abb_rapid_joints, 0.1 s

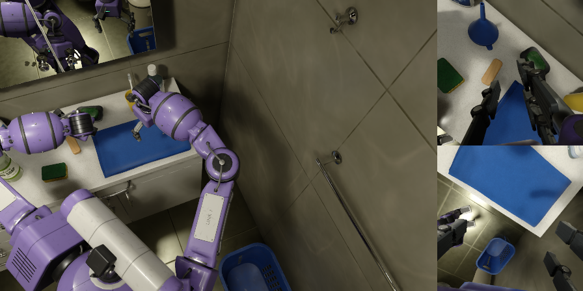R joints 124 25 -78 71 -79 88 5, 583 174 265, 6 5 -100, 92 -39 4, 128. L joints 76 103 -61 125 64 -87 -34, 493 467 200, 26 51 -82, 94 6 33, 36. Torso joints 478. Camera 42 -230 1368, 46 12 -88, 38 -92 7
T_ROB_R: MoveAbsJ [123.5,25.4,-78.4,70.7,-79.1,87.8,5.1], vmax, fine, tool0;
T_ROB_R: g_MoveTo 127.9;
T_ROB_L: MoveAbsJ [76.0,103.3,-60.6,124.7,63.7,-87.5,-33.8], vmax, fine, tool0;
T_ROB_L: g_MoveTo 35.6;
Set_torso [478.3];

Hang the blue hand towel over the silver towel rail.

T_ROB_R: MoveAbsJ [119.1,22.8,-78.5,70.6,-84.5,84.0,17.4], vmax, fine, tool0;
T_ROB_R: g_MoveTo 128.0;
T_ROB_L: MoveAbsJ [76.1,103.5,-60.5,124.8,63.8,-87.5,-33.8], vmax, fine, tool0;
